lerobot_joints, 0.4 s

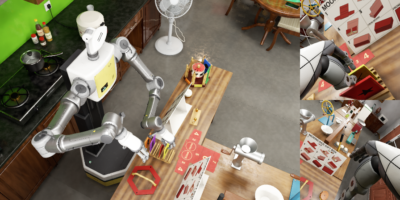R joints 70 96 -41 101 -88 79 -153, 559 -402 642, 0 0 -100, 100 0 0, 104, tips 9 -10 133, 25 112 135, 6 113 135, -11 113 131. L joints 42 12 -68 89 6 -83 79, 607 -63 160, 0 0 -100, -100 -2 0, 14, tips 16 -36 134, 25 -65 135, 7 -66 135, -11 -44 71. Torso joints 933. Base. Camera 895 -933 1898, -26 54 -80, 89 45 1
{"right_j1.pos": 70.3, "right_j2.pos": 95.7, "right_j3.pos": -41.5, "right_j4.pos": 101.0, "right_j5.pos": -88.3, "right_j6.pos": 79.1, "right_j7.pos": -152.9, "right_grip.pos": 100, "right_thumb_x.pos": 8.8, "right_thumb_y.pos": -9.9, "right_thumb_z.pos": 133.1, "right_index_x.pos": 24.9, "right_index_y.pos": 112.3, "right_index_z.pos": 134.9, "right_middle_x.pos": 6.5, "right_middle_y.pos": 112.6, "right_middle_z.pos": 135.3, "right_ring_x.pos": -11.4, "right_ring_y.pos": 113.1, "right_ring_z.pos": 131.3, "left_j1.pos": 41.7, "left_j2.pos": 11.9, "left_j3.pos": -67.8, "left_j4.pos": 89.2, "left_j5.pos": 6.1, "left_j6.pos": -83.2, "left_j7.pos": 79.2, "left_grip.pos": 13, "left_thumb_x.pos": 16.1, "left_thumb_y.pos": -35.6, "left_thumb_z.pos": 134.1, "left_index_x.pos": 25.4, "left_index_y.pos": -65.0, "left_index_z.pos": 135.1, "left_middle_x.pos": 7.4, "left_middle_y.pos": -65.6, "left_middle_z.pos": 135.4, "left_ring_x.pos": -10.6, "left_ring_y.pos": -43.5, "left_ring_z.pos": 71.0, "t1.pos": 932.6, "forward.pos": 0.0, "left.pos": 0.0, "turn_left.pos": 0.0}

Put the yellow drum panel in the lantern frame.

{"right_j1.pos": 70.2, "right_j2.pos": 95.7, "right_j3.pos": -41.5, "right_j4.pos": 101.0, "right_j5.pos": -88.3, "right_j6.pos": 79.1, "right_j7.pos": -153.0, "right_grip.pos": 100, "right_thumb_x.pos": 8.8, "right_thumb_y.pos": -9.9, "right_thumb_z.pos": 133.1, "right_index_x.pos": 24.9, "right_index_y.pos": 112.2, "right_index_z.pos": 134.9, "right_middle_x.pos": 6.5, "right_middle_y.pos": 112.5, "right_middle_z.pos": 135.3, "right_ring_x.pos": -11.4, "right_ring_y.pos": 113.0, "right_ring_z.pos": 131.4, "left_j1.pos": 41.7, "left_j2.pos": 11.9, "left_j3.pos": -67.8, "left_j4.pos": 89.2, "left_j5.pos": 6.0, "left_j6.pos": -83.2, "left_j7.pos": 79.3, "left_grip.pos": 7, "left_thumb_x.pos": 17.1, "left_thumb_y.pos": -39.6, "left_thumb_z.pos": 134.1, "left_index_x.pos": 25.4, "left_index_y.pos": -61.0, "left_index_z.pos": 135.1, "left_middle_x.pos": 6.3, "left_middle_y.pos": -60.6, "left_middle_z.pos": 135.4, "left_ring_x.pos": -10.6, "left_ring_y.pos": -43.7, "left_ring_z.pos": 71.2, "t1.pos": 932.6, "forward.pos": 0.0, "left.pos": 0.0, "turn_left.pos": 0.0}
